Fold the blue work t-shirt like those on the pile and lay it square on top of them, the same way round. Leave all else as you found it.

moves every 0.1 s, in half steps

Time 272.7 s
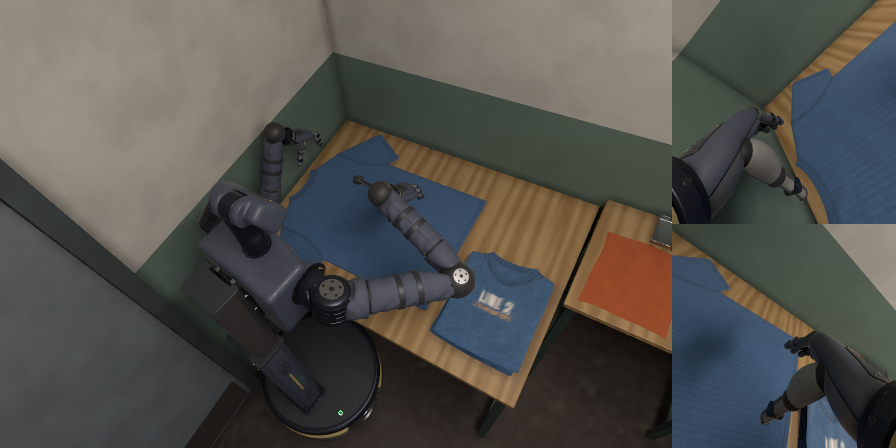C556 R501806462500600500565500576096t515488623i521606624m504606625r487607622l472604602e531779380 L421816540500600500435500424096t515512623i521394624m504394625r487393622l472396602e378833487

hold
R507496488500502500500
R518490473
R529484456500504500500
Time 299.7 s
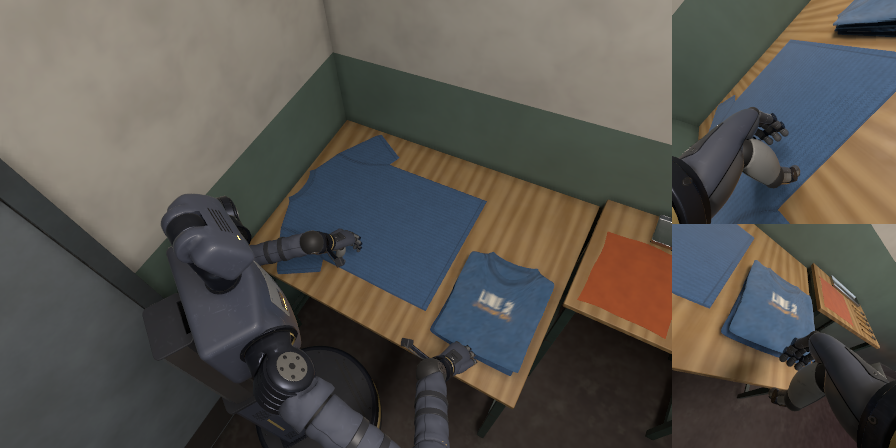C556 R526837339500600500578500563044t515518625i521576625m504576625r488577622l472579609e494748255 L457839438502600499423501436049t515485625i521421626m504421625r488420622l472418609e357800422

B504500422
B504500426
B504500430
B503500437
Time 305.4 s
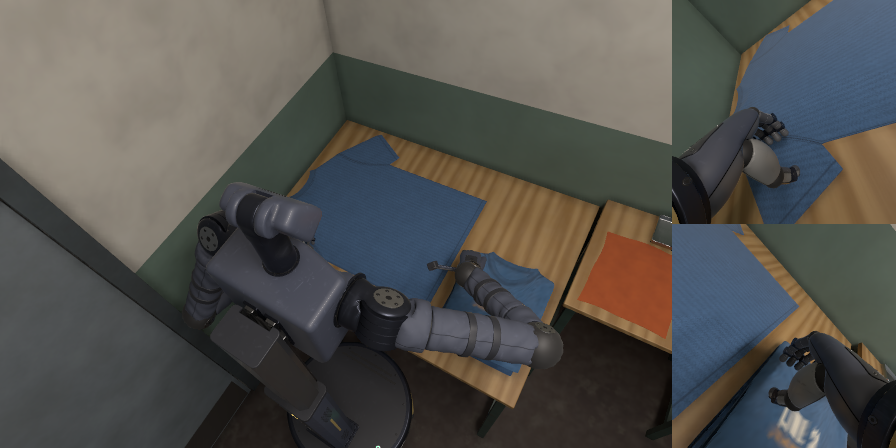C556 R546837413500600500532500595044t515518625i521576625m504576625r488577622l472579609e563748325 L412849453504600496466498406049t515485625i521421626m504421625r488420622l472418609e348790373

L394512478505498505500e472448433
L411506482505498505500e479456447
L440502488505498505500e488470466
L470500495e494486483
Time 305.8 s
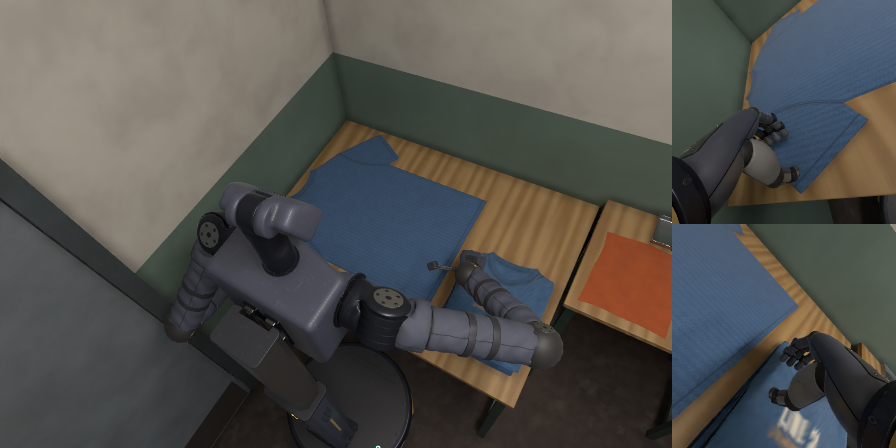C556 R546837413500600501532500595044t515518625i521576625m504576625r488577622l472579609e563748325 L393850449501600500468500405049t515485625i521421626m504421625r488420622l472418609e343781361

hold
L500500502
L500500500
hold
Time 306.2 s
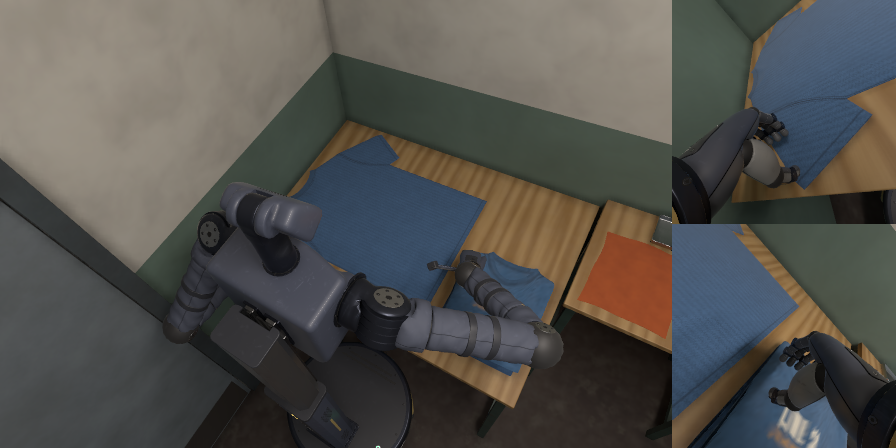C556 R546837413500600500532500595044t515518625i521576625m504576625r488577622l472579609e563748325 L392850450500600500468500405049t515485625i521421626m504421625r488420622l472418609e343780361

R489500496
R468500495
R449502492
R436504490
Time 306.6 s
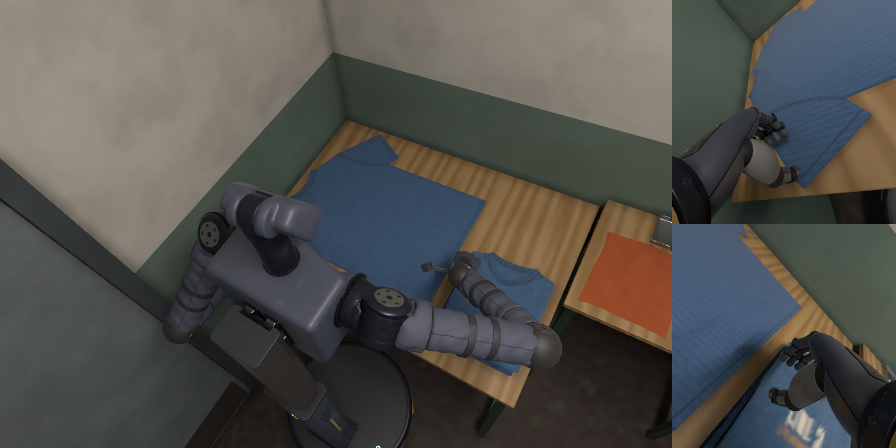C556 R540837412500600501532500595044t515518625i521576625m504576625r488577622l472579609e563750325 L392850449500600500468500405049t515485625i521421626m504421625r488420622l472418609e343780361

R431508488
R431510486
R434512483
R438516482
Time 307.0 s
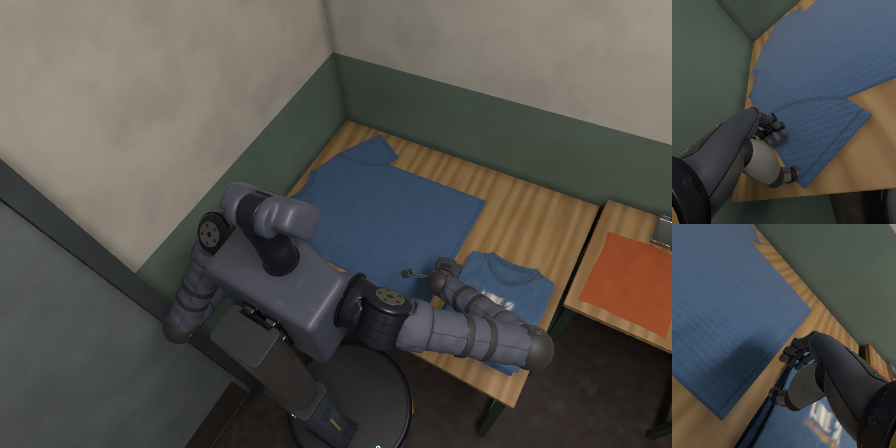C556 R527838410500600501532499595044t515518625i521576625m504576625r488577622l472579609e561756326 L392850449500600500468500405049t515485625i521421626m504421625r488420622l472418609e343780361

R444524482500498500500e489528513
R453536482
R461544484
R470544487
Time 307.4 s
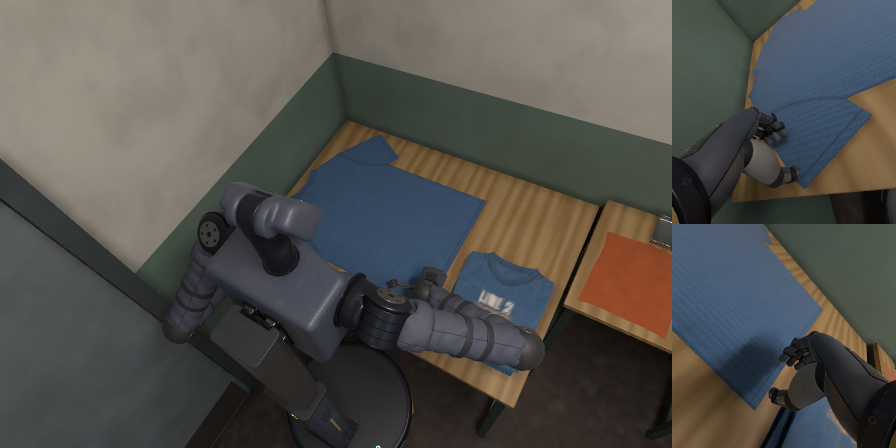C556 R515846405500600500531500595044t515518625i521576625m504576625r488577622l472579609e558763328 L392850449500600500468500405049t515485625i521421626m504421625r488420622l472418609e343780361

R481532490
R493516496
hold
hold
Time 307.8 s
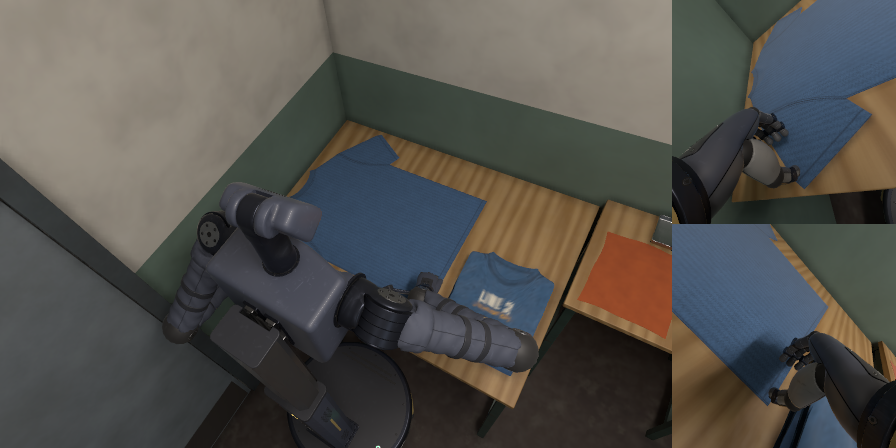C556 R513850404500600500531500595044t515518625i521576625m504576625r488577622l472579609e556766328 L392850449500600500468500405049t515485625i521421626m504421625r488420622l472418609e343780361

hold
hold
R500510500 L500512500
R500522500 L500524498
R500526502 L500526498
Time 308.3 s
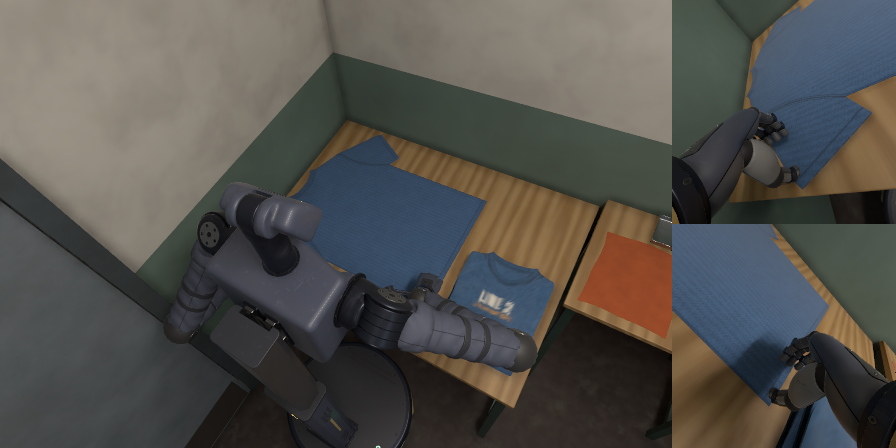C556 R513852404500600501531499595044t515518625i521576625m504576625r488577622l472579609e555767328 L392853449500600500468500405049t515485625i521421626m504421625r488420622l472418609e344781361

R500524502 L500522498
R500520500 L500520498
R500516500 L500518498
R500512502 L500514498
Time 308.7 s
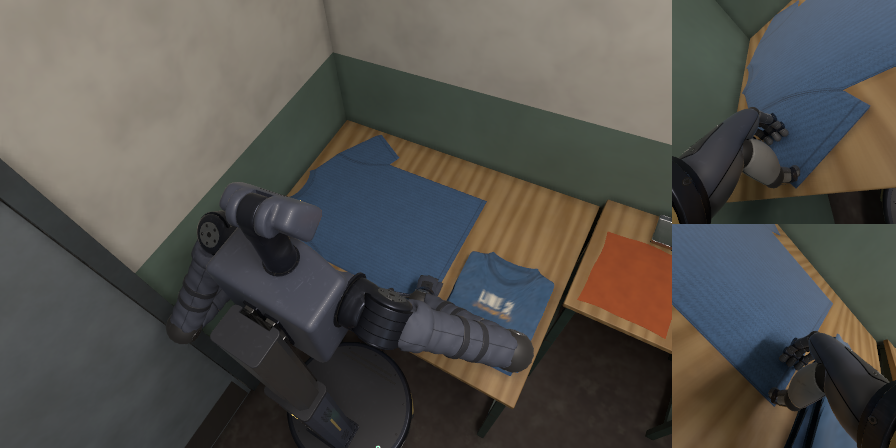C556 R513857404500600500531500595044t515518625i521576625m504576625r488577622l472579609e554769329 L392857449500600500468500405049t515485625i521421626m504421625r488420622l472418609e345782361

R500510502 L500508498
R500508500 L498506500
Re502498508 L498506500
hold
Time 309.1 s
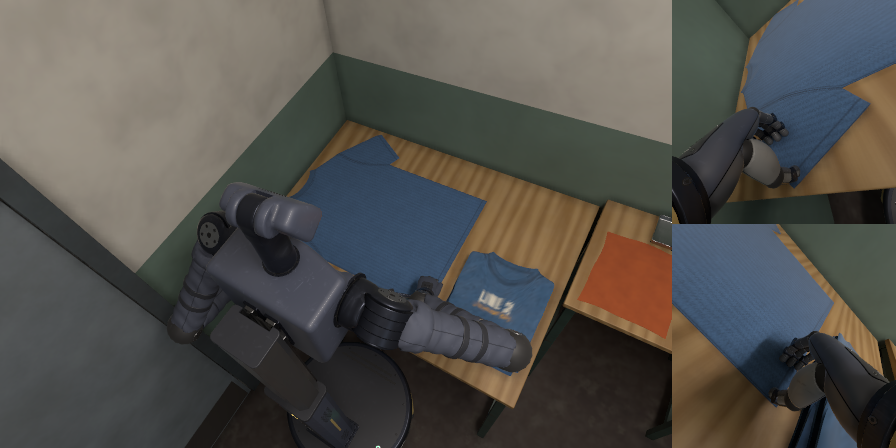C556 R513858405500600501531499595044t515517625i521576625m504576625r488577622l472579609e554769330 L392858449500600500468501405050t515485625i521421625m504421625r488420622l472418609e345782361

Ri500500501 Li499500500
Rm500500501
L500504498
R500504500t500504500i500496500m500496501r500495500l500497500 Lt500496500i500504500m500504500r500504500l500504500
R500504502t500505500i500494500m500495500l500496500 L500504502t500495500i500505500m500505500r500505500
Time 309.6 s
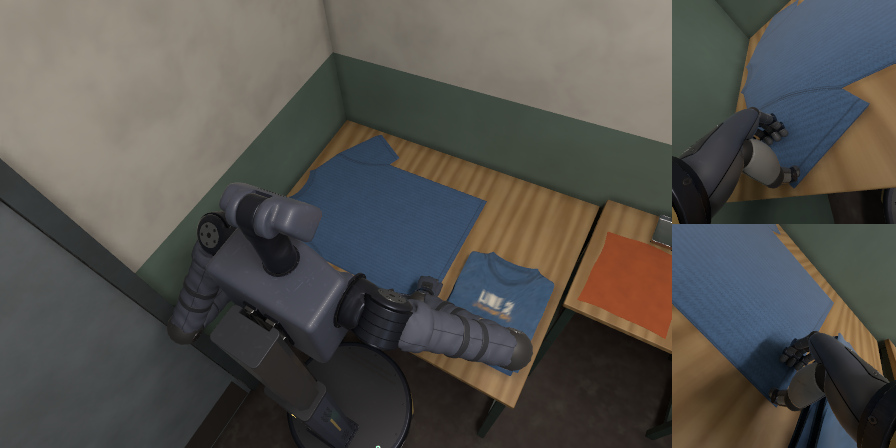C556 R513858405500600501531499595042t515518625i521575626m504576626r488576622l472578609e554769330 L392858449500600501468501405049t515485625i521421625m504422625r488421622l472419609e345782361

R501504504498500500500t500505500i500494500m500494500r500495500l500496500 L501504504i500505500r500505500l500504500
R501504506t500505500i500494500m500494500r500494500l500496500 L501504506t500495500i500505500m500505500r500505500l500505500
R503504505t500505500i500493500m500495500l500495500 L501504506i500505500m500505500r500505500l500505500
R503504503t500505500i500493500m500495500r500494500l500495500 L499504506t500495500i500505500m500505500r500505500l500505500
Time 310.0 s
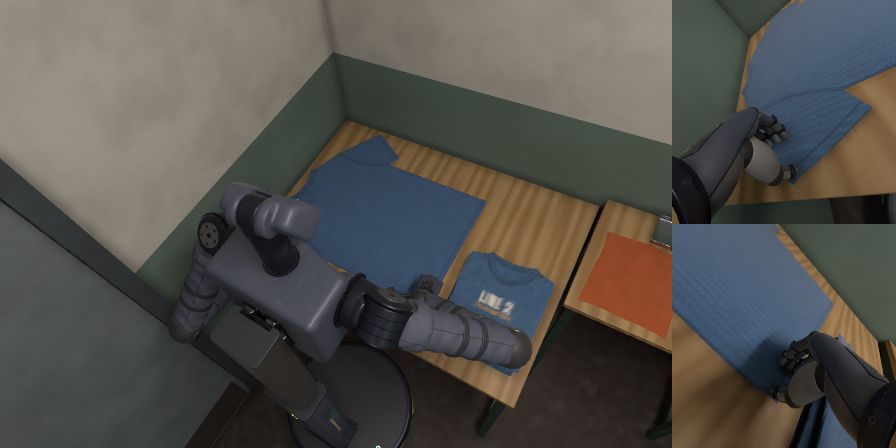C556 R513858406500600501532499595029t515524625i521568626m504568625r488568622l472572609e554769331 L392858450500600501468501405038t515481625i521427626m504428625r488428622l472426609e345783362

R501504504t500505500i500493500m500495500r500494500l500495500 L499504504t500495500i500506500m500505500r500505500l500505500
R501504504t500505500i500492499m500495500r500494500l500495500 L501504504t500495500i500506500m500505500r500505500l500505500
R503504503t500505500i500492499m500495500r500494500l500494500 L501504506t500495500i500506500m500505500r500505500l500505500
R503504503t500505500i500493500m500495500r500494500l501494500 L501504506t500494500i500506500m500505500r500505500l500505500
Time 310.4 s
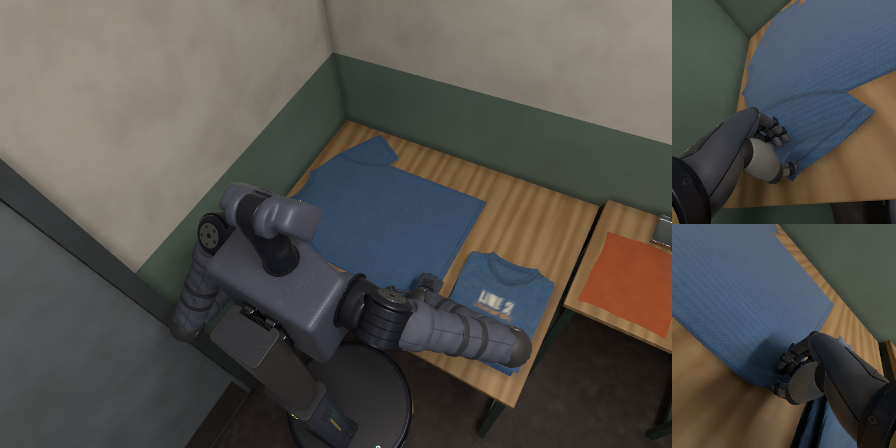C556 R514858407500600501531499595017t515529625i521560626m504562625r488561622l472566609e554769332 L392858451500600500468501405027t515476625i521434626m504434625r488434622l472432609e345784363

R503504505t500506500i500494500m500495500r500494500l501494500 L501504506t500494500i500506500m500505500r500505500l500505500
R503504505t500506500i500493500m500495500r500494500l500494500 L501504506t500494500i500507500m500505500r500505500l500506500
R503504503t500506499i500493499m500495500r500494500l500494500 L501504506t500494500i500507500m500505500r500505500l501506500
R503504503t500507500i500492499m500495500r500494499l500494500 L501504504t500494499i500507499m500505500r500505500l501506500
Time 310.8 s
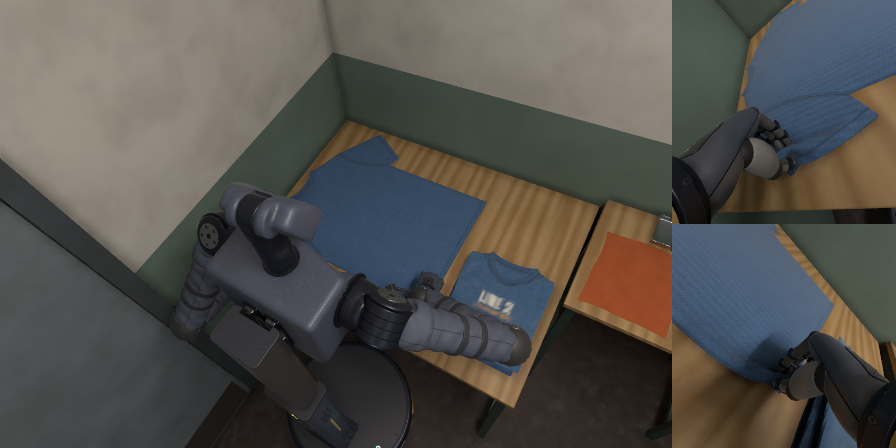C556 R514858408500600500531500595006t515534625i521554626m504557625r488554622l472559610e554769333 L393858453500600501468501405016t515470625i521440626m504439625r488440622l472438609e346785364

R501504506t500507499i500493498m500495500r500494499l500494500 L501506504t500494499i500508499m500505500r500506500l500506500
Rt500505499m500494499l500494500 L501506504t500494500i500507500m500505500r500506500l500505500
Rt500503498i500497499m500494499l500495500 L501504504i500506500m500505500r500506500l500506500
Rt500506498m500496499 Lt500495500i500507498m500505500r500506500l500506500
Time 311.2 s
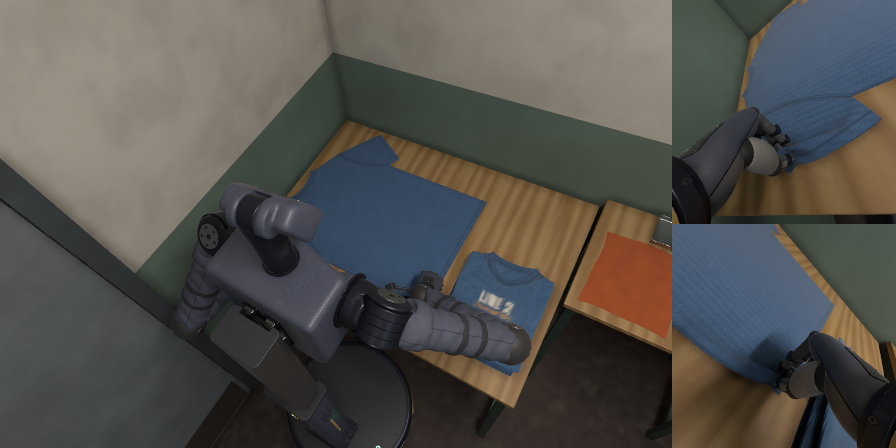C556 R514858409500600500531500595001t515534626i521550625m504552626r488547621l472550610e554770333 L393858454500600501468501405003t515465625i521447626m504446626r488448622l472446610e346785365

R502504500t502522493i499490496m500495497 L500506502t500492499m500505500r500505500
Rt504538483i498482492m501492495 Lt501496499i500503499m500506500
Rt507548473i497476487m501488493 Lt501487496i499506498m500503498
Lt504469488i498514494m500507496
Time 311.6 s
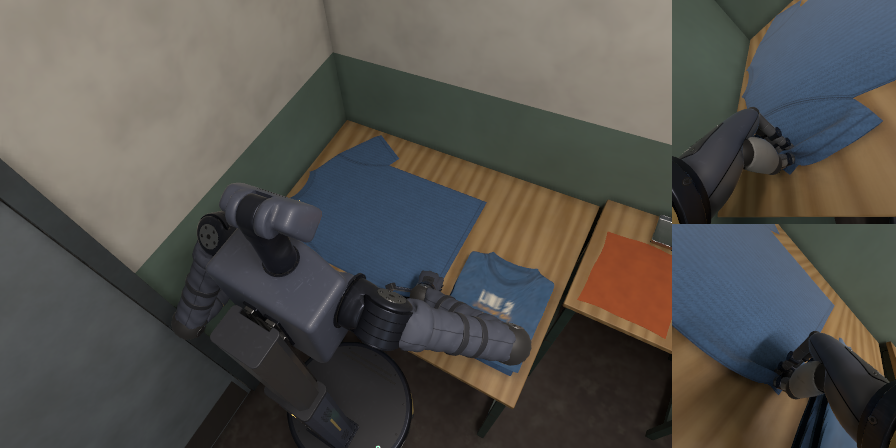C556 R514858409500600500531500595000t514536625i521550625m503552626r488547621l472549610e554770333 L393858454500600501468501405000t514466626i521451625m504450626r488453622l472451609e346785366

Lt506455477i497522488m501511493
Ri497474486 Lt507452472i496525486m501512493
Rt507547473i497473486m504486493
hold
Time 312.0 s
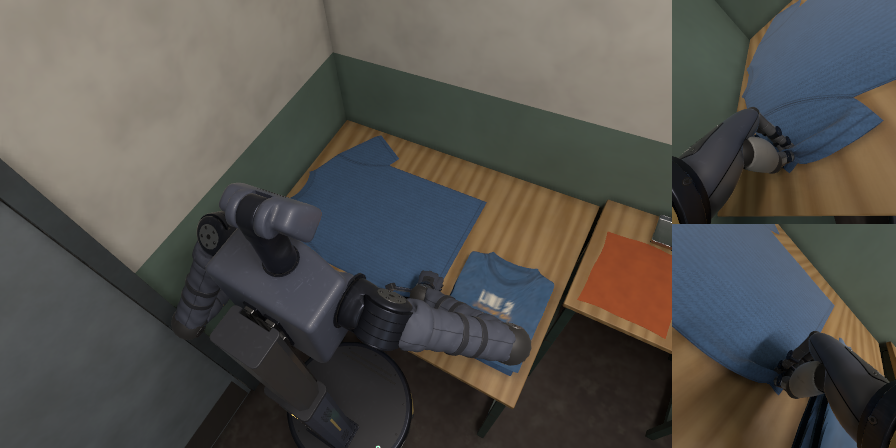C556 R514858409500600500531500595000t515537625i521551626m502553626r488547621l472549610e554770333 L393858454500600500468501405000t515462625i522450625m508449625r488453622l472451609e346785366

hold
hold
R500500502500502500500m500485492 L502492501
R500494502 L503480503498502500500
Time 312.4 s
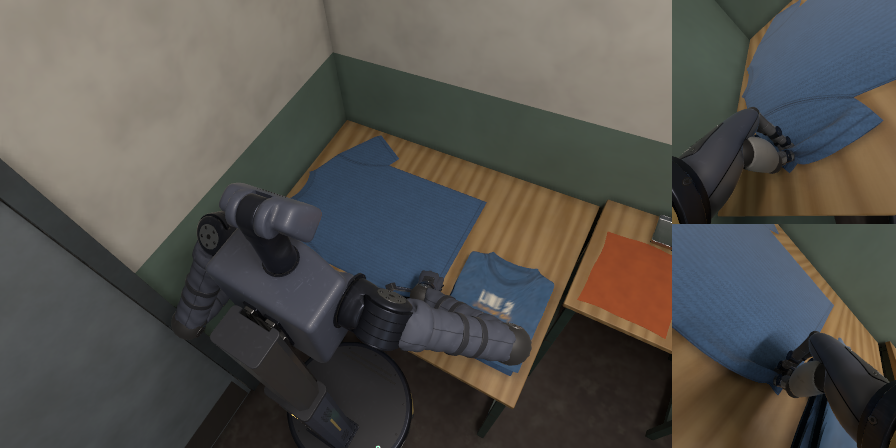C556 R514858409500600500532500595000t515537625i522551626m504553627r488547621l472549610e554770333 L393858454500600500468500405000t515462625i522450625m508449626r488453622l472451609e346785366

R502492501500502500500 L504470509500504500500
R503490503498504500500t507547472m504485492 L507468511500504500500
R503488503498504500500 L509466512498504500500
R503488505498504500500 L510466514498506500500
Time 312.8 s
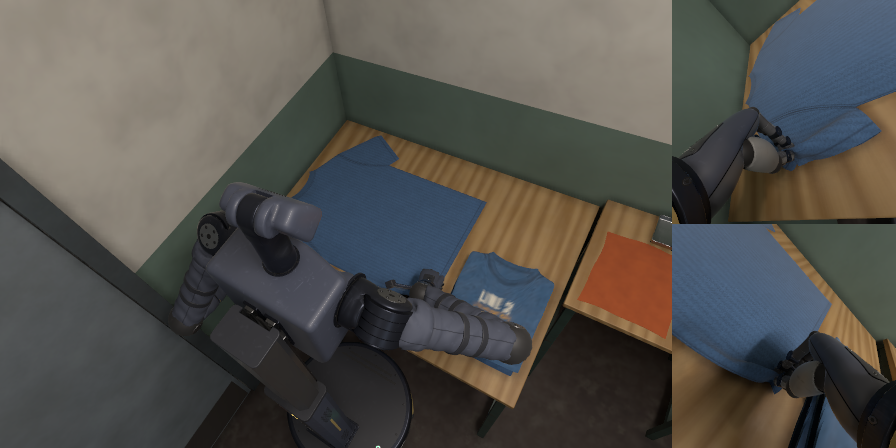C556 R515856410500600500534501594000t514537625i522550626m501553626r488547621l472549610e554769333 L395851456500600499465499406000t515462625i522450626m508449626r488453622l472451609e343785368

R503488505498504500500 L510464518498506500500
R504488507498504500500 L513462522498506500500
R506488507496506501500 L516460523498506500500
R506488509497506503500 L518458524496506501500
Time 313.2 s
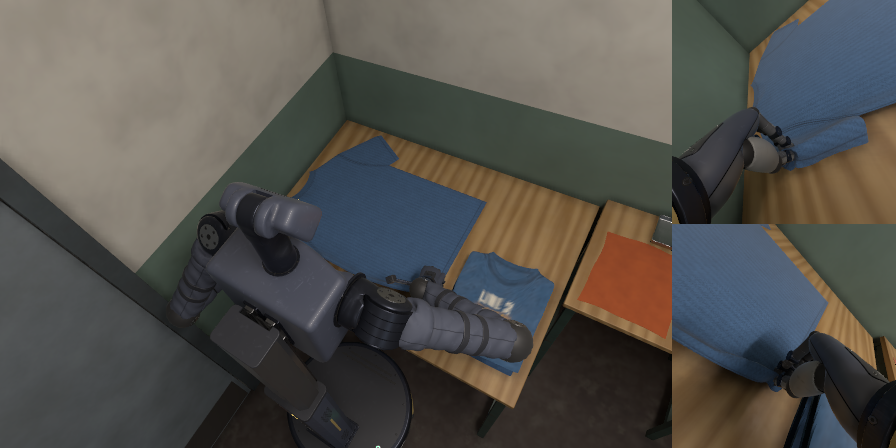C556 R516853411499600498538503593000t514537625i521550626m501553626r488547621l472549610e555768334 L397843460500600498461498408000t515462625i522450626m508449626r488453622l472451609e340785375

R505486511497506503500 L519460528497506503500
R507486511494506501500 L520460532497506503500
R507486511494504501500 L522460534494508501500
R507486513495504503500 L525458535494508501500
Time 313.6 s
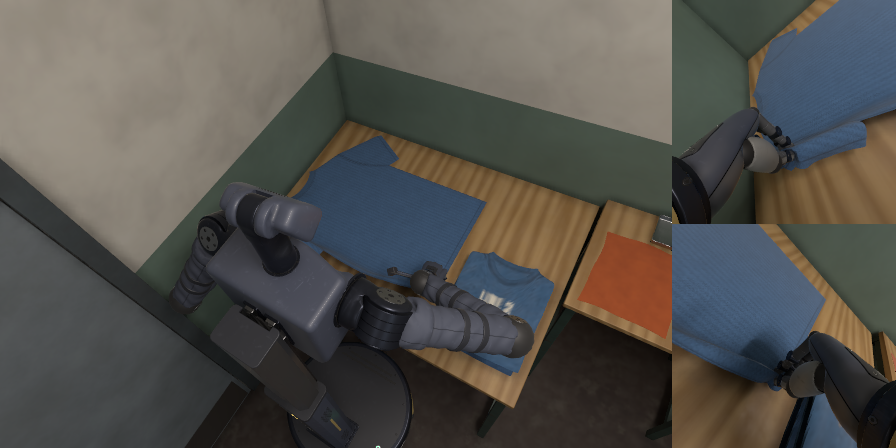C556 R517850413498600494541506591000t514537625i521550626m501553626r488547621l472549610e556767337 L402834467498600495457495410000t515462625i522450626m508449625r488453622l472451609e339787387

R509488512493506504500 L526458539495508503500
R510488514493508504500 L526460541495508503500
R510488514493508504500 L529462543495508503500
R510488516493506504500e505488521 L531464544495508503500
